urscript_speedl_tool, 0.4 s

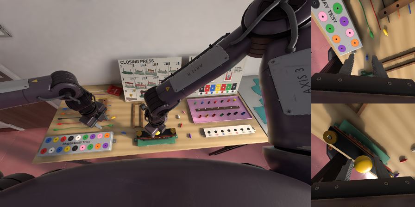R 5 555 194, 0 100 0, 65 0 76, 51. L -280 534 232, 0 100 0, 40 0 92, 42. Base. Head -2 56. Camera 691, 0 83 55, 100 0 0

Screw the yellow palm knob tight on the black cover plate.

speedl(in_tool([0.000, 0.000, 0.000, -0.01, -0.01, -2.16]), a=5) # right
rq_move(138) # right
speedl(in_tool([0.000, 0.000, 0.000, 0.00, 0.00, 0.00]), a=5) # left
rq_move(157) # left
set_base([0.000, 0.000, 0.000])
set_head([0.00, 0.00])
